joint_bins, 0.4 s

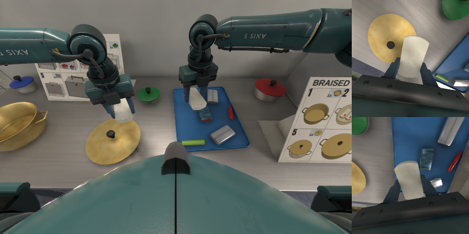R joints 104 25 -102 97 -78 83 -130, 454 -70 152, 0 0 -100, 35 -94 0, 52. L joints 109 49 -106 121 -80 83 -90, 380 176 154, 0 0 -100, 34 -94 0, 52. Torso joints 405. Base. Head 0 52. Camera 105 -1 476, 62 0 -79, 0 -100 0

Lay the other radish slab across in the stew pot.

128 128 128 128 128 128 128 108 128 128 128 129 126 127 130 107 128 128 142 128 128 128
